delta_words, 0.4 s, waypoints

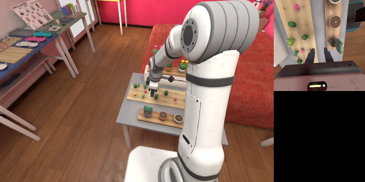R 99 592 476, 0 100 -2, -22 -2 -98, 32. Base. Camera 751, 0 77 64, 100 0 0

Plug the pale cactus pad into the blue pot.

R right 42 down 43 away 134 tipaway 1 B500500500
